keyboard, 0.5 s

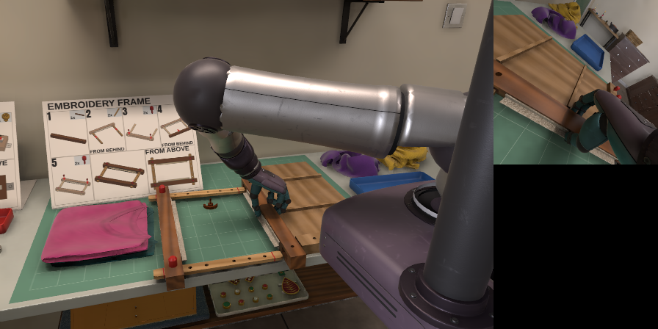R 65 507 857, 0 100 0, 97 0 25, 35, tips 14 19 125, 24 69 125, 6 69 125, -10 43 56, -22 42 51. Base. Camera 538, 1 40 92, 100 -2 0

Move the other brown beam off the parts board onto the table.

> a4 r1 s2 x15
